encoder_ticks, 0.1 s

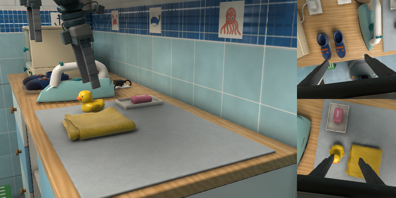R joints 98 36 -104 98 -96 74 63, 679 -189 111, 20 0 -98, 0 -100 0, 88. L joints 97 43 -84 104 98 -99 62, 592 231 221, 0 0 -100, 0 -100 0, 128. Torso joints 691. Camera 420 -1082 287, 44 86 -25, 89 -45 -1
3160,2455,867,3163,957,2895,2769,88,3152,2537,1090,3228,3158,921,2750,128,691

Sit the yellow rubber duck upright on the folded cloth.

3154,2404,867,3143,957,2889,2783,88,3152,2537,1089,3230,3157,922,2751,128,691
